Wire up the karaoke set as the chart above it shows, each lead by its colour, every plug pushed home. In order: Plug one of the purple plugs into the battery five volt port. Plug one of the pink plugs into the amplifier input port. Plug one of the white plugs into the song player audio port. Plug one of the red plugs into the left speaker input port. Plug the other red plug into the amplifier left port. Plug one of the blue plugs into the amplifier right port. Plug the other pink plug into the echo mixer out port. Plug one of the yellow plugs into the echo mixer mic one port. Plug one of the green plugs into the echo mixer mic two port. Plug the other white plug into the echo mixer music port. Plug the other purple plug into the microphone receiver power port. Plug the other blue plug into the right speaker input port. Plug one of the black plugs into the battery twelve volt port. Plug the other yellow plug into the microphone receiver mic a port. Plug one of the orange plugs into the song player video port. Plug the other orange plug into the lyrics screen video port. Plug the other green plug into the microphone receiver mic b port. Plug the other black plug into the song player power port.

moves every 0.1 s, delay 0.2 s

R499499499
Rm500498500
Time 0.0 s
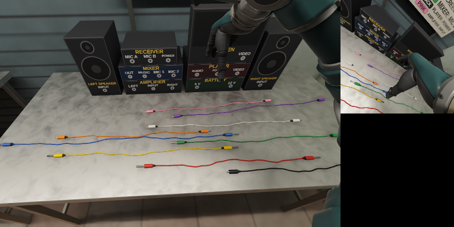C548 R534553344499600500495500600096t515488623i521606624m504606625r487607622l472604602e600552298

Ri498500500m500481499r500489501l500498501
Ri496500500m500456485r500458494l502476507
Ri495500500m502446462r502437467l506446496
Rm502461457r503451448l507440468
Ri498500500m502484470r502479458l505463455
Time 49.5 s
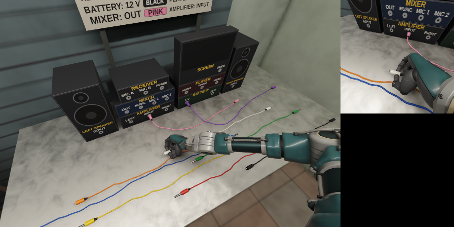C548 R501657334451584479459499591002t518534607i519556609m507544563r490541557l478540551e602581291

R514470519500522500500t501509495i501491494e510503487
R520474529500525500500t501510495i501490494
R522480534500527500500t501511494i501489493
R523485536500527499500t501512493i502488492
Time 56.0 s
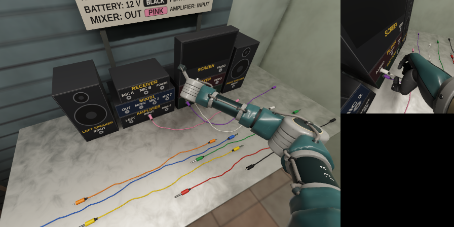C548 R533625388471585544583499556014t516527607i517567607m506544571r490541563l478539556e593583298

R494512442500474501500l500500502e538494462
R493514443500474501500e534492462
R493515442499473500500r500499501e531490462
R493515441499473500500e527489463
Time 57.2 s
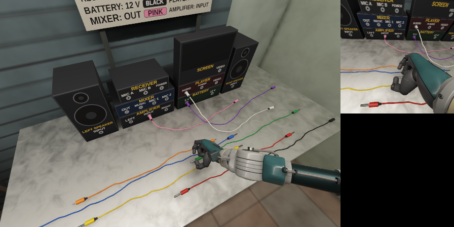C548 R526641312448585491482500598014t517527606i517567608m506544574r490540566l478539559e624570257

R496522475500484500500
R497520486499489500500
R497516494499493500500
R498509499500496500500
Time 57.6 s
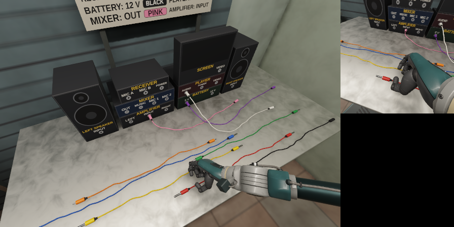C548 R525650298452585477457499590014t517527606i517567608m506544574r490540566l478539559e624571258

hold
hold
R499500498
hold
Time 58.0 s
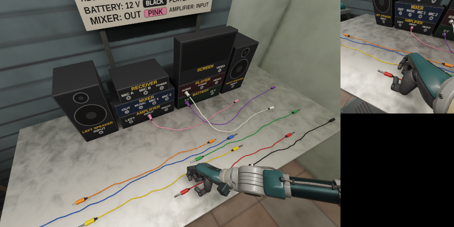C548 R524653297453584475452499588014t517527606i517567608m506544574r490540566l478539559e623571260

R498501498
R495503497500501500500
R491507495
R487512493500502500500
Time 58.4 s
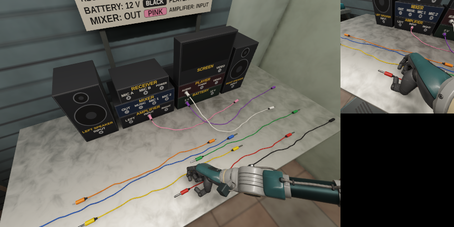C548 R524654297453584475453500588014t517527606i517567608m506544574r490540566l478539559e623572259

R485516492500504500500
R487518493
R491517495501502499500
R495512498
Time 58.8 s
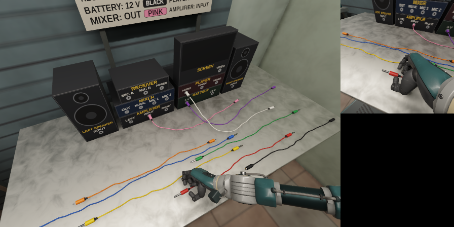C548 R518660294452584476456500590014t517527606i517567608m506544574r490540566l478539559e621582259

R498507499500500500500
R499503499m500500501
hold
Rm500500502
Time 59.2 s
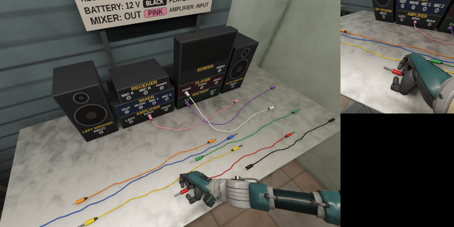C548 R517663294452584477456499590013t517527606i517567608m506544573r490540566l478539559e619585259

hold
Rt500503500i500497500
Rt500505500i500495500
hold
Ri501495500m500500501
Ri501495500
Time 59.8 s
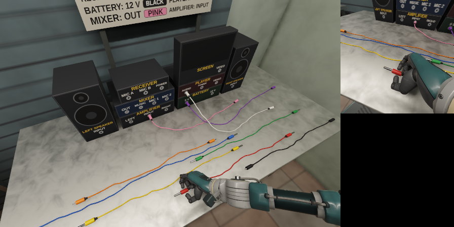C548 R517663294452585477456499590008t518531606i518563608m506544573r490540566l478539559e620585259

Rt500501500
Rt500502500
Rt500503500i500501500
R499501499t500501499i500498499
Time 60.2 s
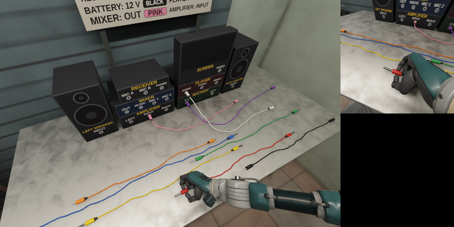C548 R517663294452585477456499590004t518533606i519559608m506543573r490540566l478539559e620585259

R499497499t500507497i501492496m500500499r500501498l501501498
R499490499t501512494i502486493m500500497r500500497e503491502
R499479499r500500497l501500497e505484503
R499469498t501507497i501493497m500500497r500500497l501500498
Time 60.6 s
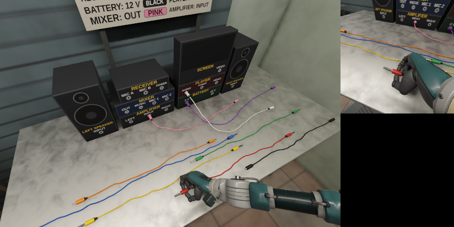C548 R517661294452585477456500590002t518534605i518558607m506543571r490541564l479540558e620583259

R499462498t501505498i501496498m500500497r500500497l500500498
R499459498i501495497m500500497r500500497l500500498
R498463499m500500497r500500497l500500498
R498471499t500506497i501493496m500500497r500501497l500501498
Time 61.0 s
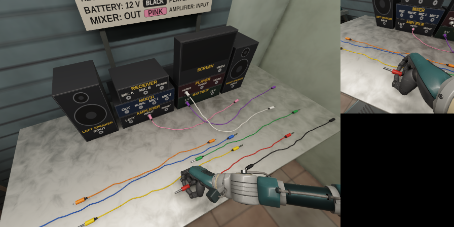C548 R517646294452585477457500590002t518534606i518558608m506543567r490540561l479540555e623574259

R498484500t500505497i501494497m500500497r500501497l500501498
Rm500501498l500501498
Rm500501498r500501498
Rm500501499l500501499
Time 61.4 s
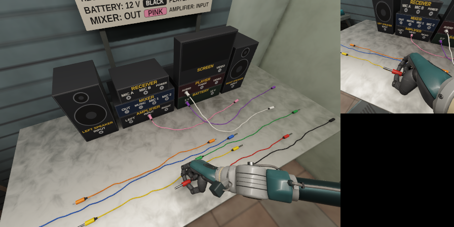C548 R517638294452585477456500590002t518534605i518558607m506544564r490541557l478541552e624570258

hold
Rr500502499
hold
B500499501
B500498508
B499495518
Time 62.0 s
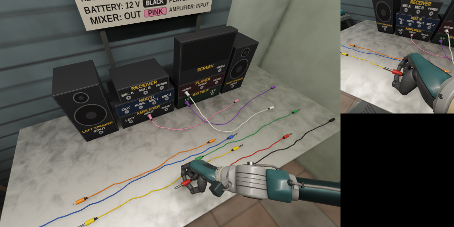C548 R517638294452584477456500590002t518534605i518558607m506545563r490543556l478542551e624570258

B499493528
B499490537
B500488545
B499486553
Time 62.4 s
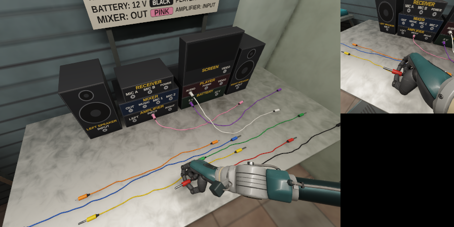C548 R517638294452584477456500590002t518534605i518558607m506545563r490543556l478542551e624570260

B499484560
B499482567
B500481572
B500480575
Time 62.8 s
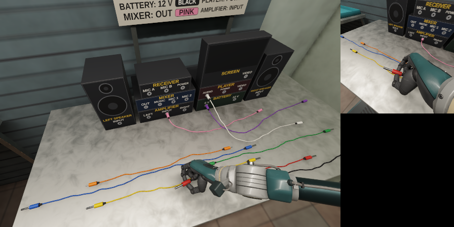C548 R517638294452585477456500590002t518534605i518558607m506545563r490543556l478542551e624570261

B499480578
B499479580
B500479581
B500479581
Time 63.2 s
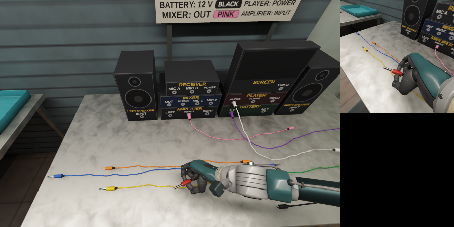C548 R517638294452584477456500590002t518534605i518558607m506545563r490543556l478542551e624571262

B499479580
B499480577
B499481573
B500482568
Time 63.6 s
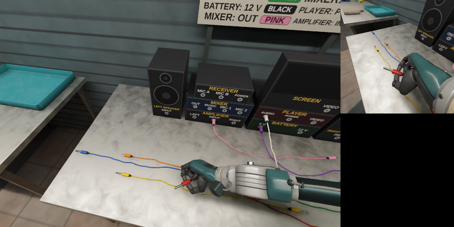C548 R517638294452584477456500590002t518534605i518558607m506545563r490543556l478542551e624571261

B499484562
B499486555
B499487548
B500489540
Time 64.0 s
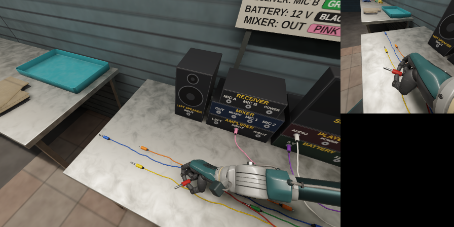C548 R517638294452584477456500590002t518534605i518558607m506545563r490543556l478542551e624571260

B500492531
B499495522
B499497513
hold
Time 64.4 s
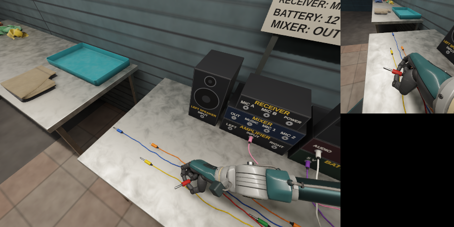C548 R517638294452584477456500590002t518534605i518558607m506545563r490543556l478542551e624571258

hold
hold
hold
hold
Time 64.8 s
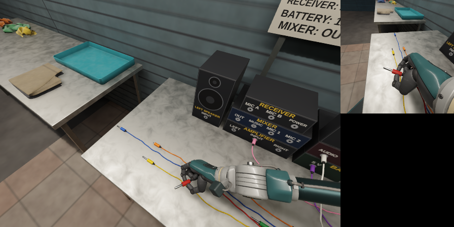C548 R517638294452585477456500590002t518534605i518558607m506545563r490543556l478542551e624571258

hold
Re501505493
Re501508490
Re500508490
Re500507491
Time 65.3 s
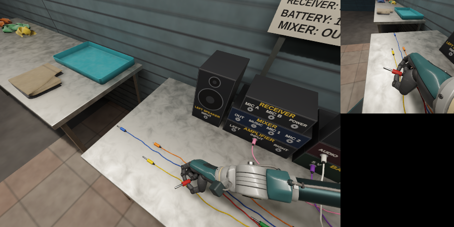C548 R517638294452585477456500590002t518534605i518558607m506545563r490543556l478542551e624573256

Re501507491
Re501507491
Re499508491
Re500508490
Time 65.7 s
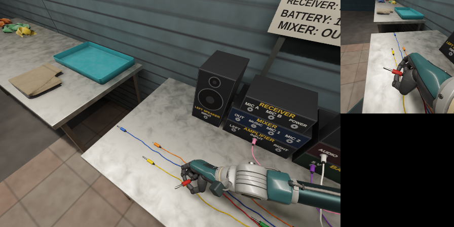C548 R517638294452584477456500590002t518534605i518558607m506545563r490543556l478542551e624576252

Re499509490
Re499509489
Re498509489
R499500499500501500500e498510488
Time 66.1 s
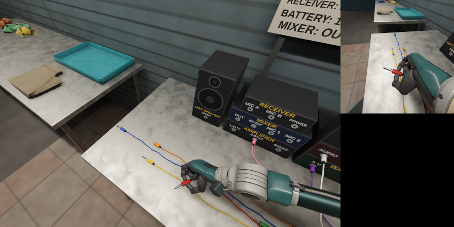C548 R517638294452585477456500590002t518534605i518558607m506545563r490543556l478542551e623581248

R500500503499504500500e498508492
R500500506497508500500
R502500511495512499500
R503500514494516499500
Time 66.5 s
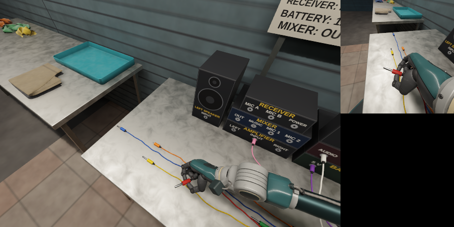C548 R517638295450584478462502592002t518534605i518558607m506545563r490543556l478542551e622586245

R504500517493520499500
R504500518491523499500
R504499520491524499500
R504498521491524499500t501507497i502492496
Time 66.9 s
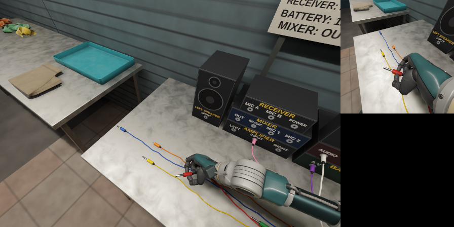C548 R519638303445582483490513599002t518534605i518558607m506545563r490543556l478542551e619593245

R505499521491525499500t501508496i502491495
R505500521492525499500t501510495i502489494
R505500520494525500500t501511494i502488493
R504500520496525500500t501513493i502487492
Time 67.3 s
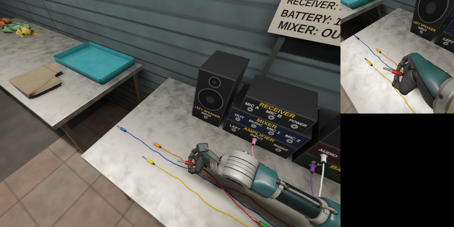C548 R522638313441581494526526593002t518534605i519558607m506545563r490543556l478542551e612604248

R504500520497526499500
R505500520498526499500t502515493i500486492e476522511
R505500519500526499500e476520511
R505501519500526499500e474520512
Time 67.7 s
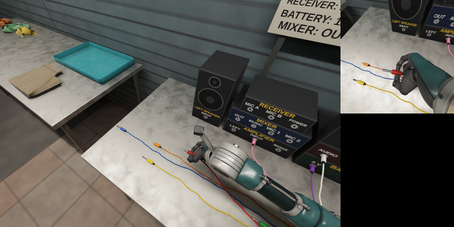C548 R524638322442581512559531575001t516535605i521557607m506545563r490543556l478542551e602615252

R505500521500526499500
R504501522500526498500
R503503521500526497500
R502507520501526495500
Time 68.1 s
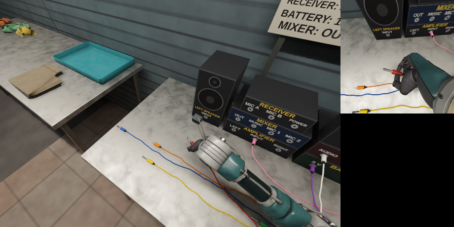C548 R527638332452581533584530546001t516535606i518557607m506545563r490543556l478542551e589623258

R502509520500526493500e466509522
R502510521500525491500e462508521
R502511522500524490500e439519505
R502513521500524490500e424521495
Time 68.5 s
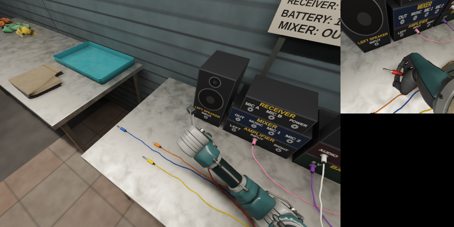C548 R530642342476585547597522510001t516535606i518557607m506545563r490543556l478542551e573628267

R501515519499525490500e430511501
R503516521499525490500e444499512
R507516525500524491500e459490523
R510515528500521492500e473483531
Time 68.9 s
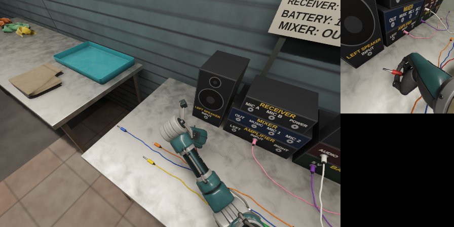C548 R532649352506587549596508474001t516535606i518557607m506545563r490543556l478542551e545633268

R513512529500517495500e488479536
R514510528500513497500t504515492e499478536
R513507522500509499500e501482528
R509504514500506500500
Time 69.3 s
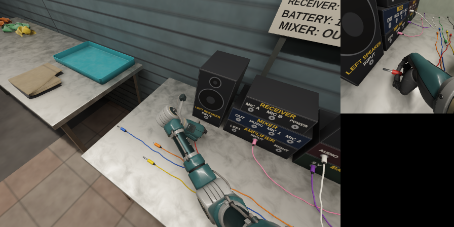C548 R538655364527586544586500449001t517535606i519557607m506545563r490543556l478542551e538624282

R504501506
Rt503511495i502490495
Rt502506497i501494497m500501499l500500499
hold
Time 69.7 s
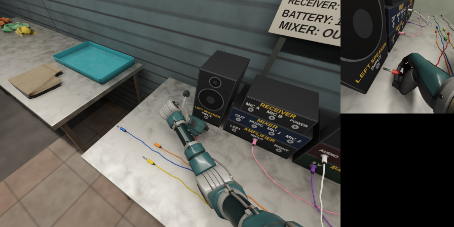C548 R541656368529586543583499445001t518535606i518557608m506545563r490543556l478542551e537621286

hold
Rt501507497
R498499499
hold
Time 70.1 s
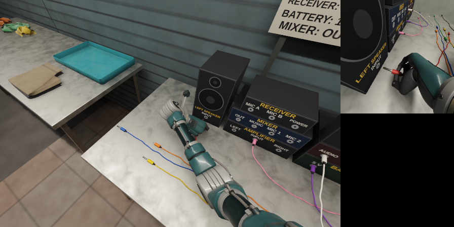C548 R541656368529586543583500445003t518534606i518558608m506546562r490543556l478542550e537621286

hold
hold
R501500501
R502500502
R505501504501501500500
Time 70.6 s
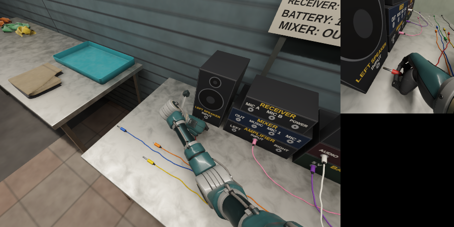C548 R541656369529586543583500445003t518534606i518558608m506546562r490543556l478542550e537621287

R507502505
R505502505
R503501503
R502500502
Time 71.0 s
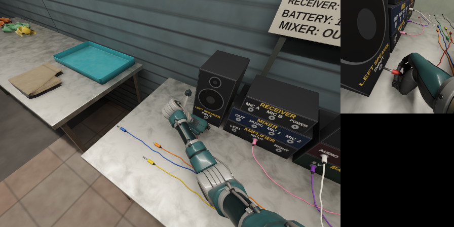C548 R543657371529585543583500444003t518534606i518558608m506546562r490543556l478542550e538620288

R502499503
R502499503
R501499503
hold
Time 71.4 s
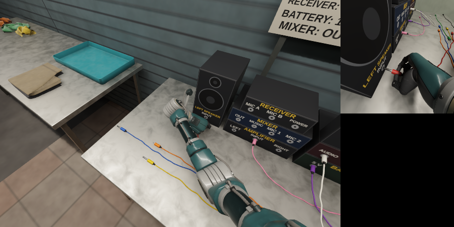C548 R544657372529585543583500444003t518534606i518558608m506546562r490543556l478542550e538619289

hold
hold
R499500499500500499500
R500498499t501508496i502492496m500499501l501500501
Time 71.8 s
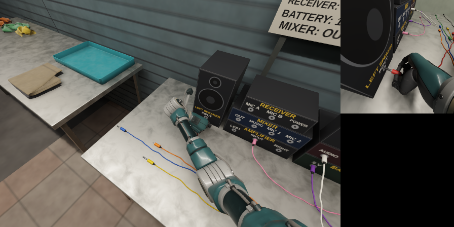C548 R545657373529585543583500444003t518534606i518558608m506546562r490543556l478542550e538619289

R500496500
R500495500
R501496501
R501498502
